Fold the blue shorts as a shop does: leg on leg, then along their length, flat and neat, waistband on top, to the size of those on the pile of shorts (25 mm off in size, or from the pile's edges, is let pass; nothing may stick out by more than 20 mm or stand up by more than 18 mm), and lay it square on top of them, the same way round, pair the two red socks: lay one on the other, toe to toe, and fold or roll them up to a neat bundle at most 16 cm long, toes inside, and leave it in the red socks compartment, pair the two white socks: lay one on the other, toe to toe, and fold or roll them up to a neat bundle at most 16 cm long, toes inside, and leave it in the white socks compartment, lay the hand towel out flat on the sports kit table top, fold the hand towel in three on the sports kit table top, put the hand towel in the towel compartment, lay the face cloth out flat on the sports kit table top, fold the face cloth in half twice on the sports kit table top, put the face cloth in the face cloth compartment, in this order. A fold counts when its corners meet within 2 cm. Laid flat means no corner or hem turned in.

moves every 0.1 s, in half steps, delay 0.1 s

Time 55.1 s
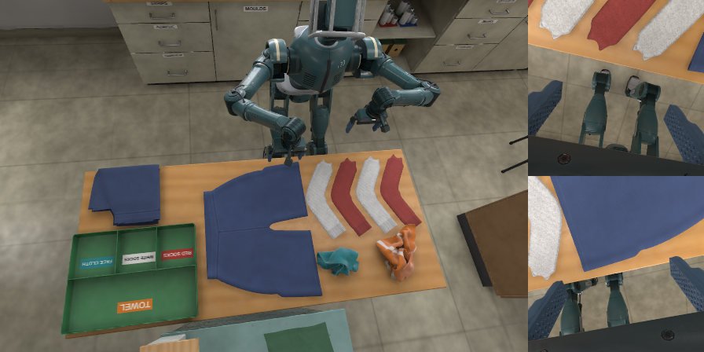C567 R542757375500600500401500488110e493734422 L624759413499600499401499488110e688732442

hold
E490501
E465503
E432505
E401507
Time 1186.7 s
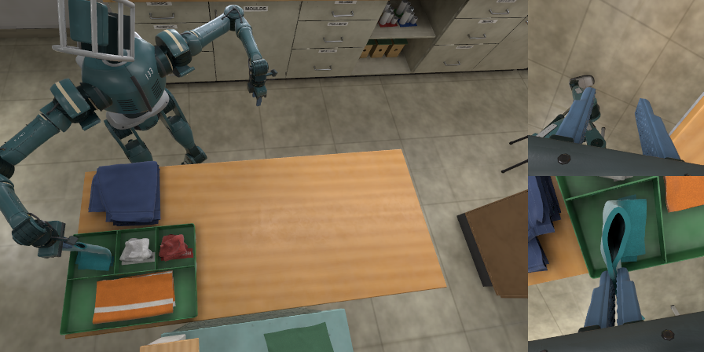C567 R348776291500600500512500401005e298734345 L515789466501600499535499406044e486735537

R501476478
R501478482
R502484486
R503488490
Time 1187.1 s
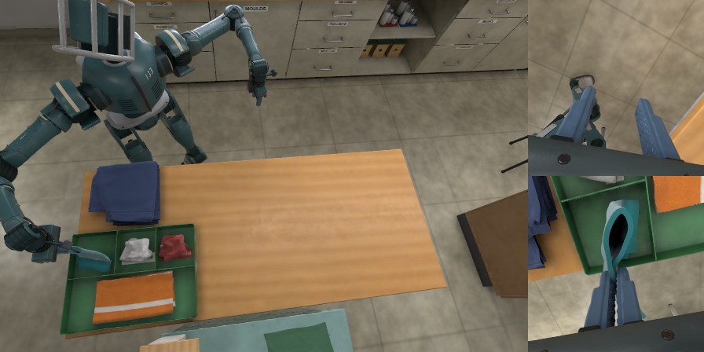C567 R348771287500600500512500401005e302734342 L515789466501600499535499406044e486735537

R501494494
hold
hold
hold
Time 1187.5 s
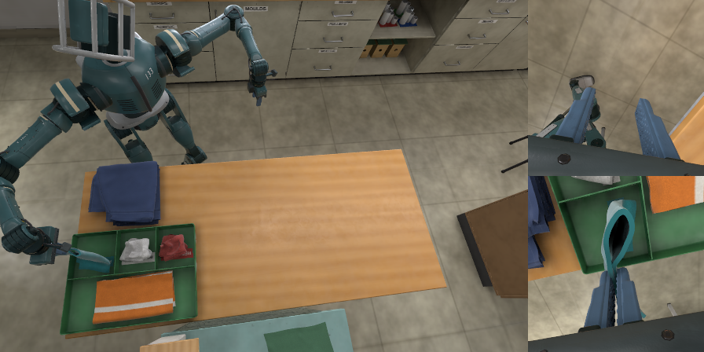C567 R348769285499600500512500401005e303733342 L515789466501600499535499406044e486735537

hold
hold
hold
hold
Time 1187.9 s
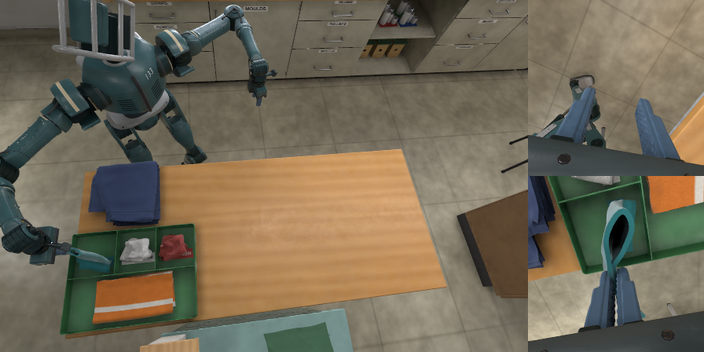C567 R348769285500600500512500401005e303733342 L515789466501600499535499406044e486735537

hold
R501502496
R501506492
R502508488
R502508484
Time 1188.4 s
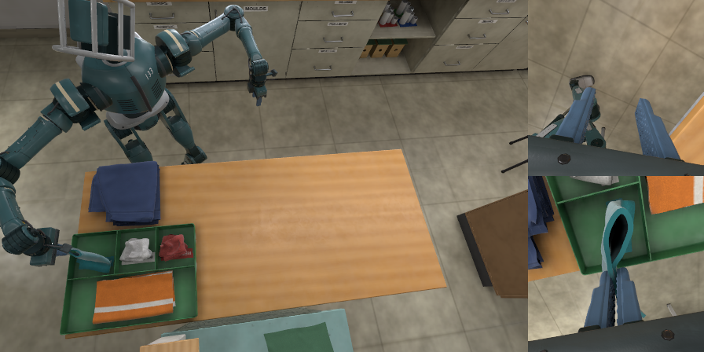C567 R348770284500600500512500401005e304734341 L515789466501600499535499406044e486735537

R501508482
R500508484
R500506484
R502504484
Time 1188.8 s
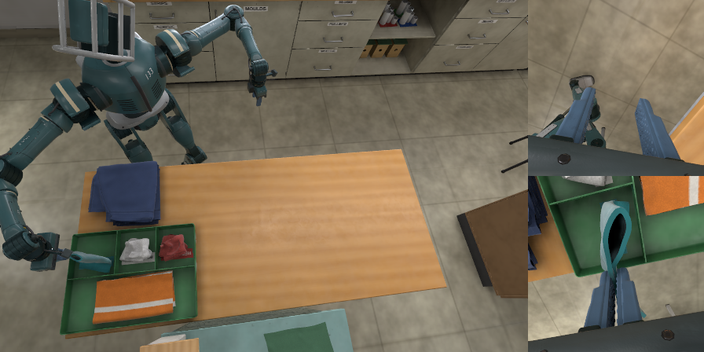C567 R349772281499600500512500401005e306734340 L515789466501600499535499406044e486735537

R503502481e513492494 Le500500502
R503502481
R501500482
R502502484
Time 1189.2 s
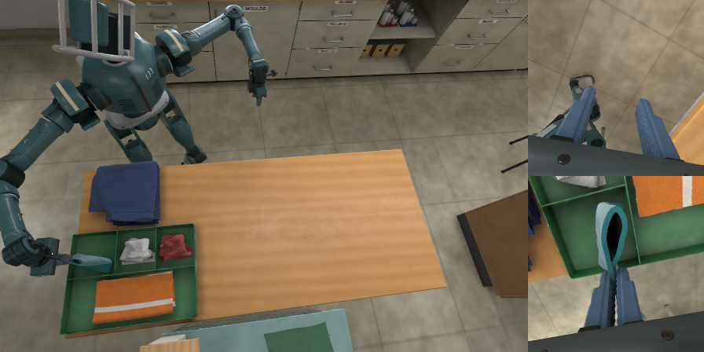C567 R349773277500600500512500401005e309733338 L515789466501600499535499406044e486735537

R504502485
R504502485
R502502486
R500502486
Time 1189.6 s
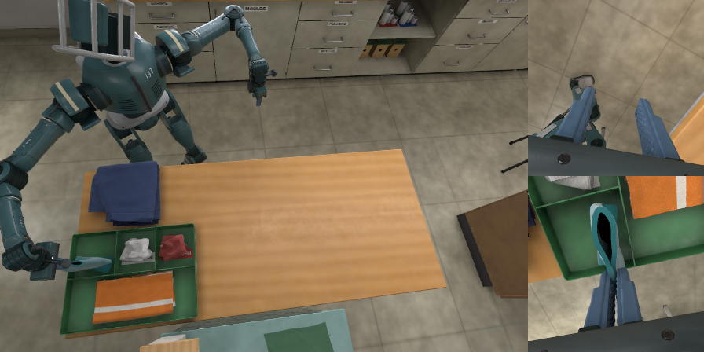C567 R350773274500600500512500401005e312733337 L515789466501600499535499406044e486735537

R500500488
R501500492
R501500496
R500500498
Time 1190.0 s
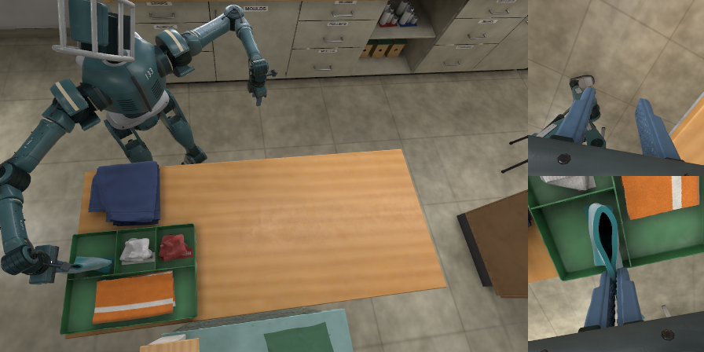C567 R350773272500600500512500401005e314733336 L515789466501600499535499406044e486735537

hold
hold
hold
hold
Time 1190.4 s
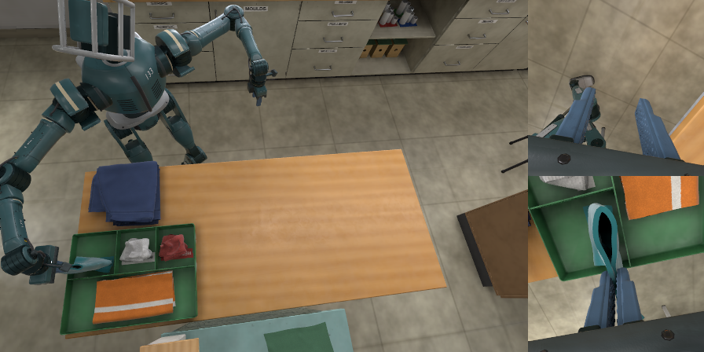C567 R350773272499600500512500401005e315733336 L515789466501600499535499406044e486735537

hold
hold
hold
R499500506
R500500512
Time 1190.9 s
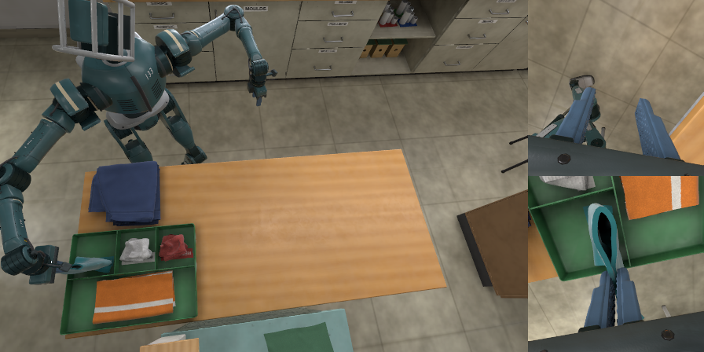C567 R350773272500600500512500401005e315733336 L515789466501600499535499406044e486735537

R498502516
R499502518502500498500
R499502520
R499502520
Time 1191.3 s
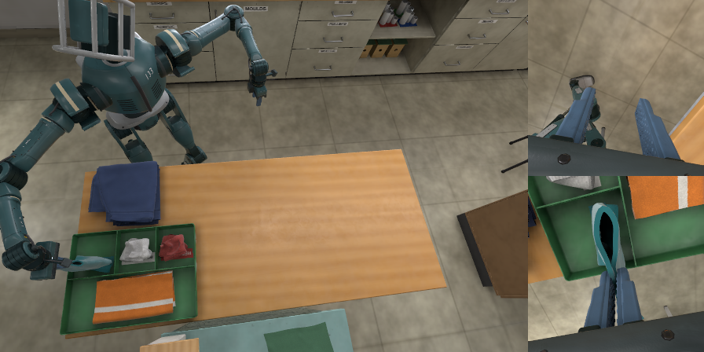C567 R349774275500600500512500401005e311733337 L515789466501600499535499406044e486735537

R499504520
R497504521
R497504521
R497506519
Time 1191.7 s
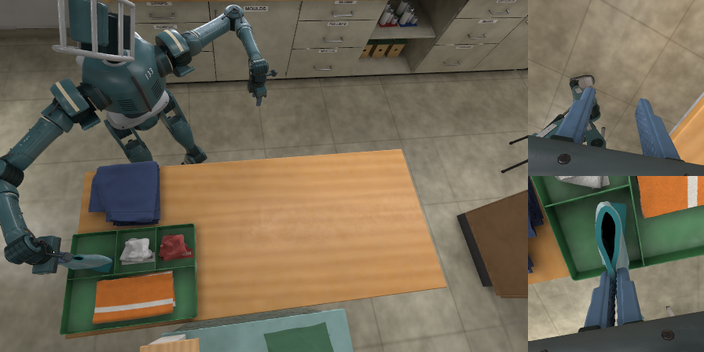C567 R349774280500600501512501401005e307734339 L515789466501600499535499406044e486735537

R498508516
R498510514
R498512514
R496512517
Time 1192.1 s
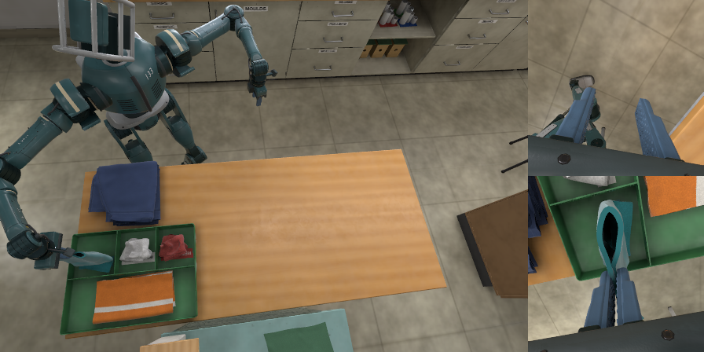C567 R349776283500600501512501401005e304734341 L515789466501600499535499406044e486735537

R496514515
R498516512
R500518512
R500518514
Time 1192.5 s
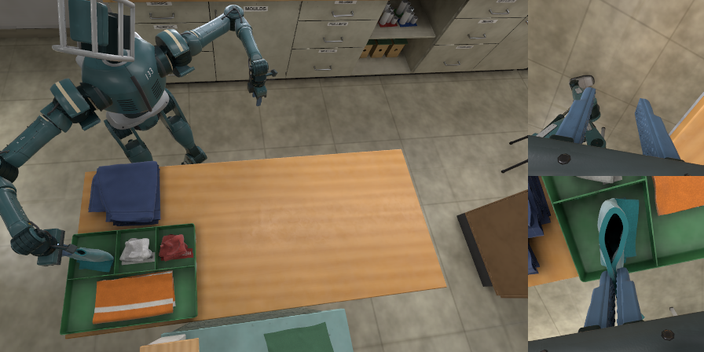C567 R348779286500600501512501401005e301735343 L515789466501600499535499406044e486735537

R500516512
R497514510
R499514508
R501512504
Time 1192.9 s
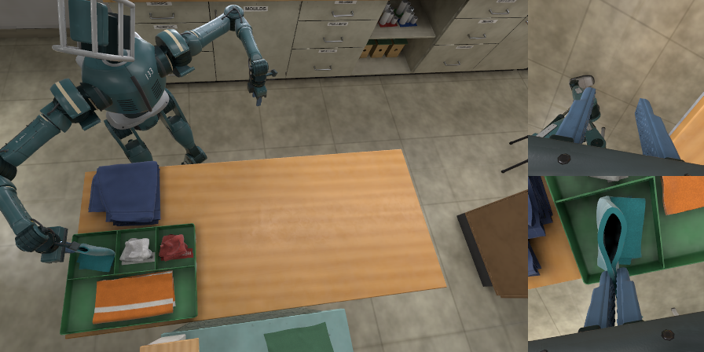C567 R348782289500600501512501401005e299735344 L515789466501600499535499406044e486735537

R500506502
hold
hold
hold
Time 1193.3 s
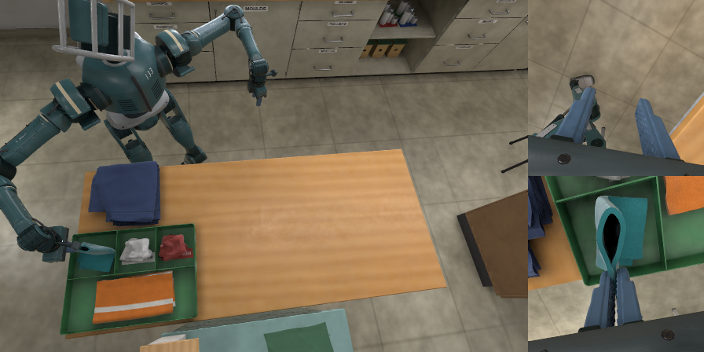C567 R348784289500600501512501401005e299735345 L515789466501600499535499406044e486735537

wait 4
R501492496
R501486492
R501480490
R500476488
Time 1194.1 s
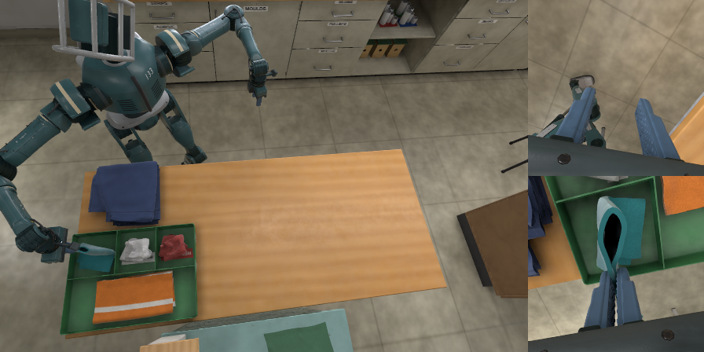C567 R348782288500600501512501401005e299735344 L515789466501600499535499406044e486735537

R502476488498500502500
R502478486
R502476486
R500474484
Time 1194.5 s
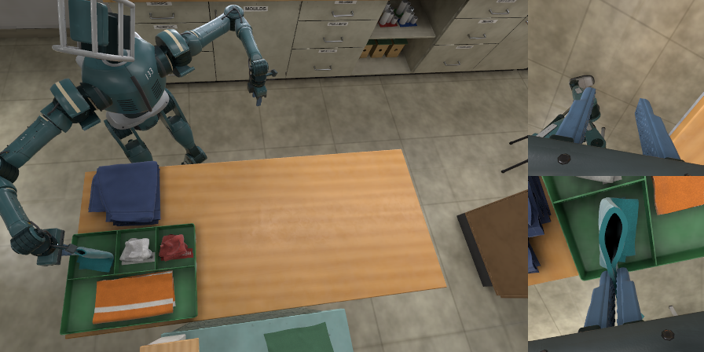C567 R348777285500600500512500401005e302735342 L515789466501600499535499406044e486735537

R500472484
R504472485
R504474485
R504472483
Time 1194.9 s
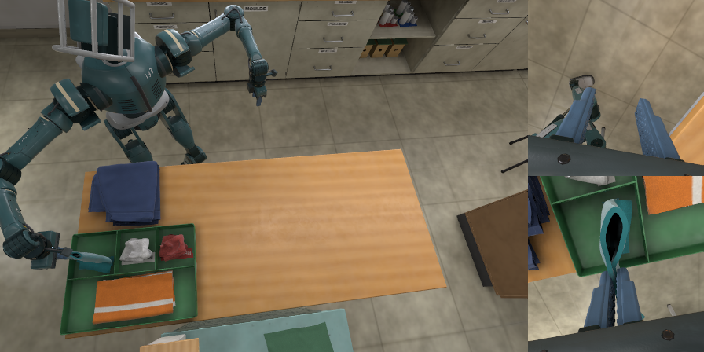C567 R349771282500600500512501401005e305734340 L515789466501600499535499406044e486735537

R502472484
R504472485
R504474483
R501476482
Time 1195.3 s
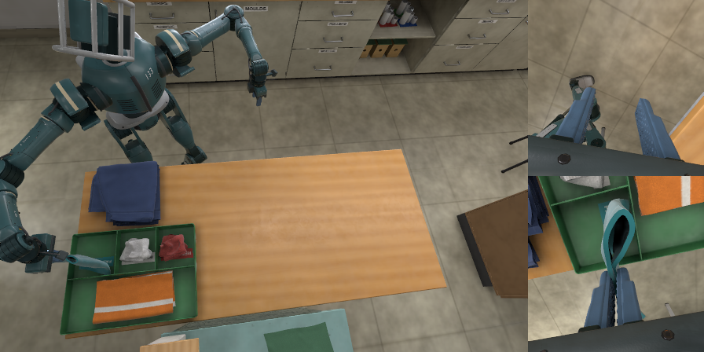C567 R349765279500600500512500401005e309732338 L515789466501600499535499406044e486735537

R501482482
R503486481
R503488477
R503492477
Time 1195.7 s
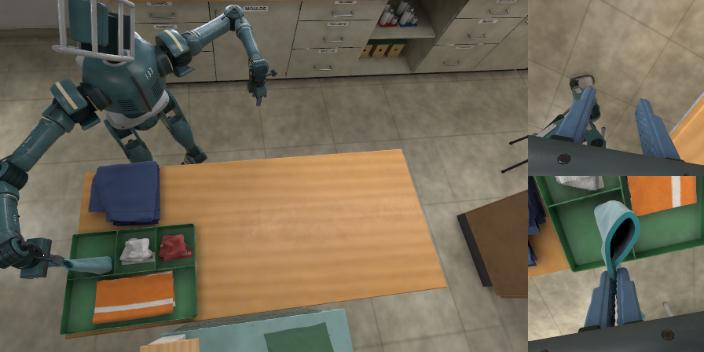C567 R350762275500600500512501401005e314730336 L515789466501600499535499406044e486735537

R503496481
R504496485
R501498492
hold
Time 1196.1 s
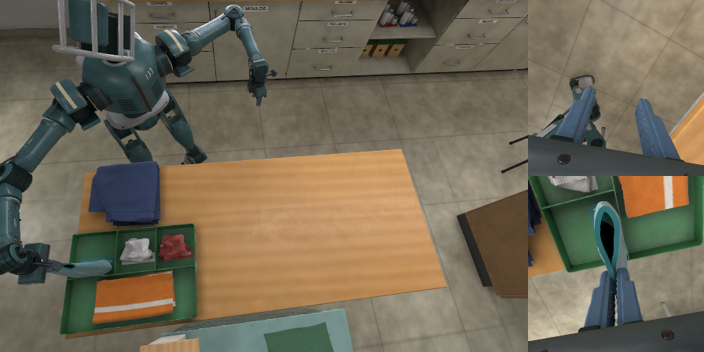C567 R350761271499600500512501401005e318729334 L515789466501600499535499406044e486735537

hold
hold
hold
hold
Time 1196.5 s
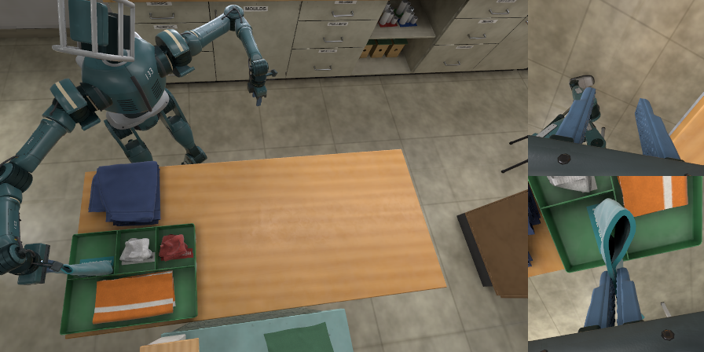C567 R350761271499600500512500401005e319729334 L515789466501600499535499406044e486735537

hold
hold
hold
hold
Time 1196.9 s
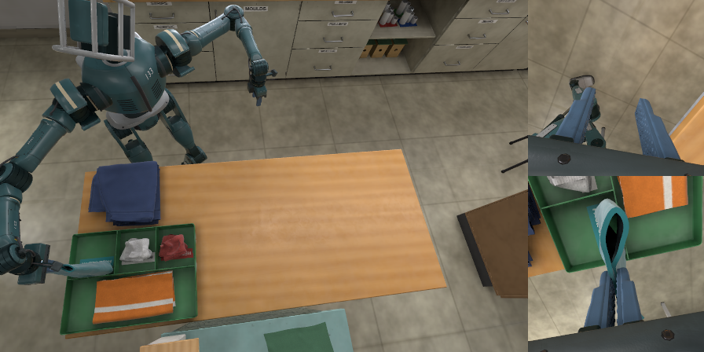C567 R350761271499600500512500401005e319729334 L515789466501600499535499406044e486735537

hold
hold
hold
hold
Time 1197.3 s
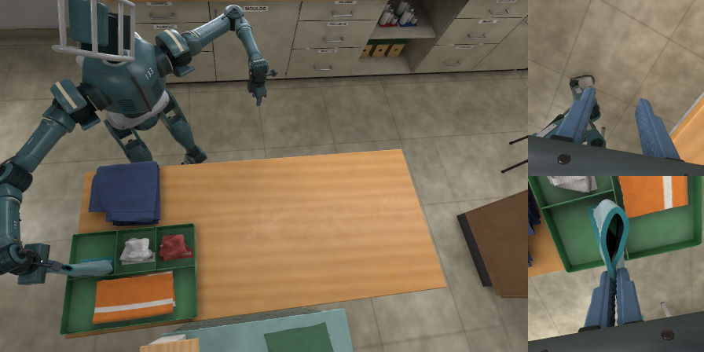C567 R350761271499600500512500401005e319729334 L515789466501600499535499406044e486735537

hold
hold
hold
hold
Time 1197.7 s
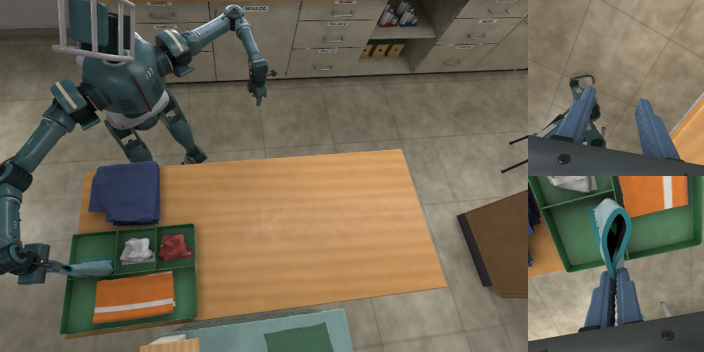C567 R350761271499600500512500401005e319729334 L515789466501600499535499406044e486735537

hold
hold
hold
hold
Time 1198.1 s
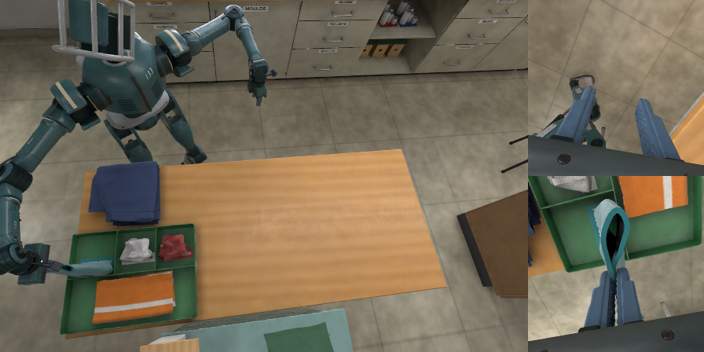C567 R350761271499600500512500401005e319729334 L515789466501600499535499406044e486735537

hold
R501502494
R503506490
R503510490
R501514490
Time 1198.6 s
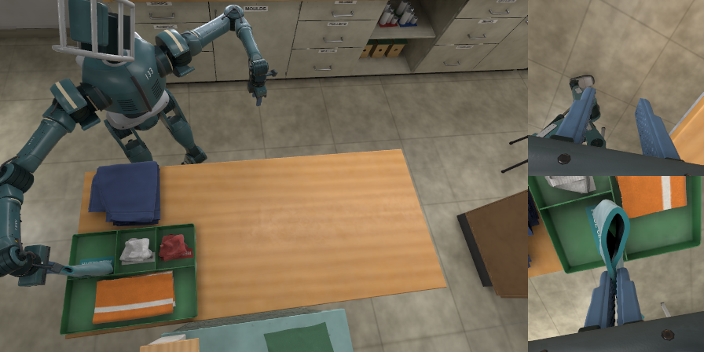C567 R350762270500600500512500401005e320729334 L515789466501600499535499406044e486735537

R499514492
R497514496
R498512502
R497510508
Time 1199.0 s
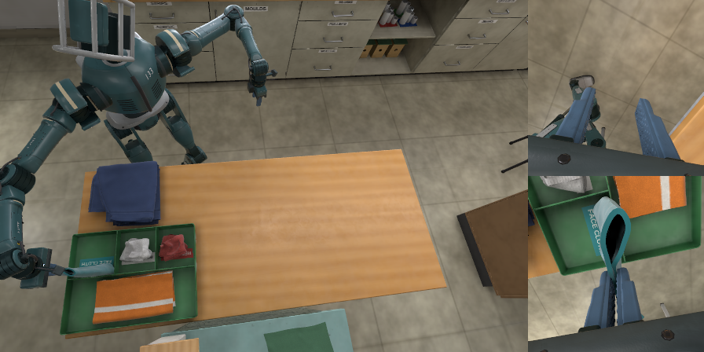C567 R350765269499600500512500401005e321730334 L515789466501600499535499406044e486735537

R496508513
R494506517
R496508515
R498510512
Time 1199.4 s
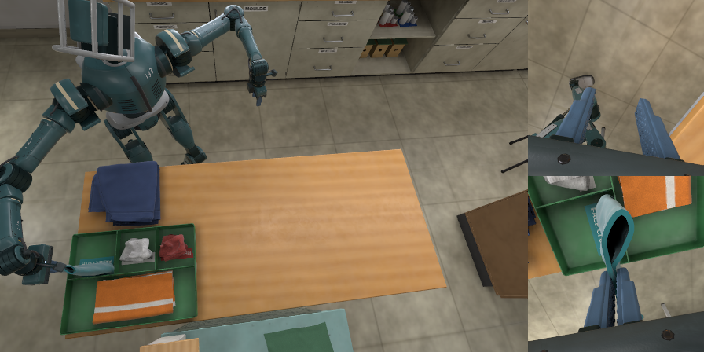C567 R349766272499600500512500401005e317731335 L515789466501600499535499406044e486735537

R498508514
R498508516
R496508517
R498508514
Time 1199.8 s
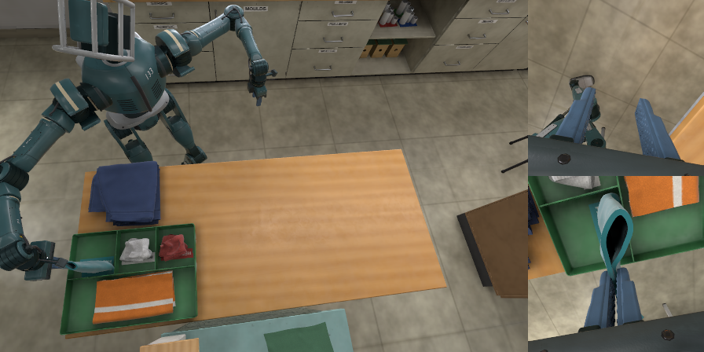C567 R349768275499600500512500401005e313732336 L515789466501600499535499406044e486735537

R498506514
R498506514
R498506512
R498508512
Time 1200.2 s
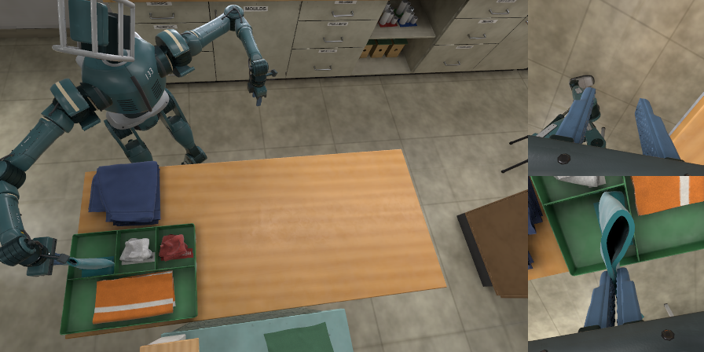C567 R348770278499600500512500401005e310733338 L515789466501600499535499406044e486735537

R498510514
R498510516
R498510514
R498512512
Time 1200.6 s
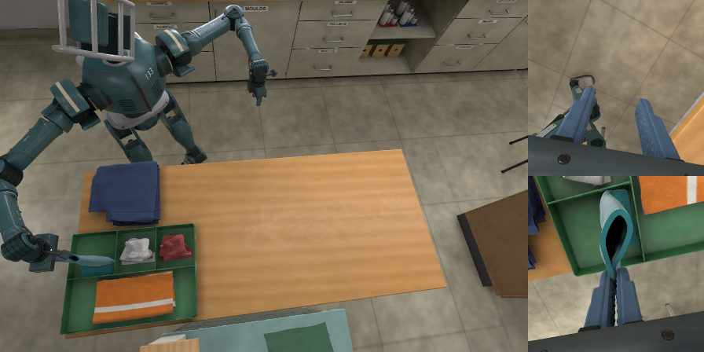C567 R348772281499600500512500401005e307734340 L515789466501600499535499406044e486735537

R497514510
R499512510
R499512510
R500512512
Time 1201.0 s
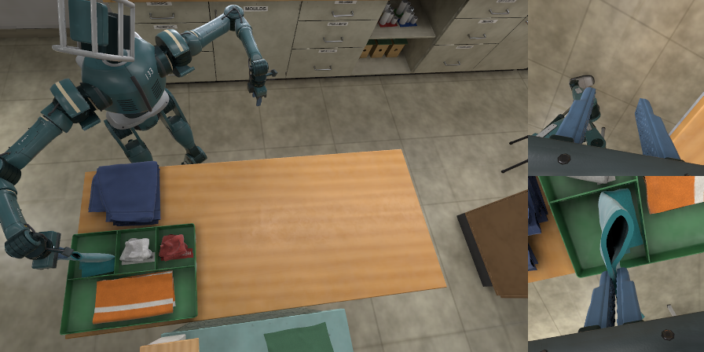C567 R348774283500600500512500401005e304734341 L515789466501600499535499406044e486735537

R499512510
R499512510
R499512510
R499512510
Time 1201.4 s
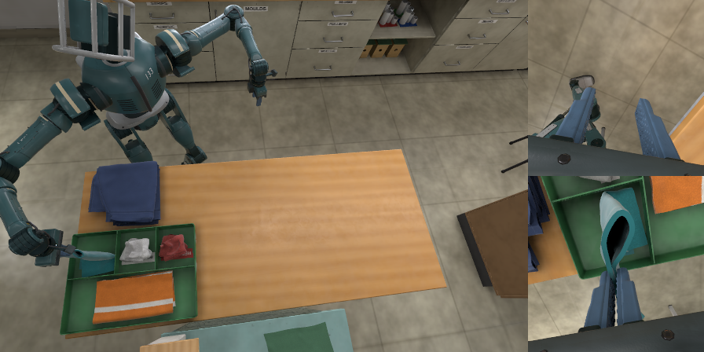C567 R348777285499600500512500401005e302735342 L515789466501600499535499406044e486735537

R499510510
R499510510
R499512510
R497512510
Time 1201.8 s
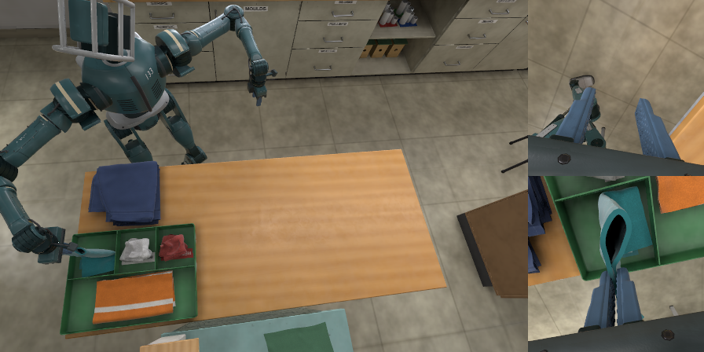C567 R348780288499600500512500401005e300735343 L515789466501600499535499406044e486735537

R497512510
R497512510
R497512510
R497512510
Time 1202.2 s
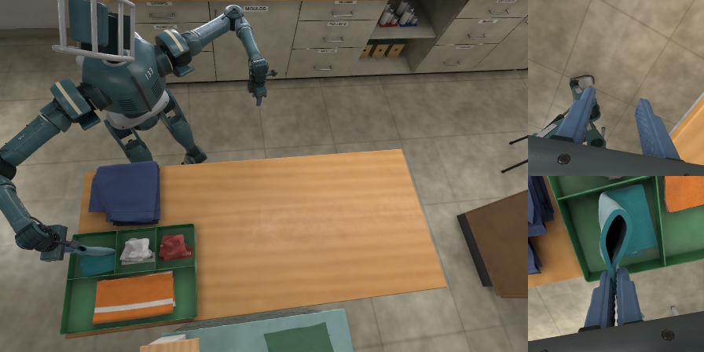C567 R347782290499600500512500401005e298736345 L515789466501600499535499406044e486735537

R498512512
R500512512
R499512510
R499514510
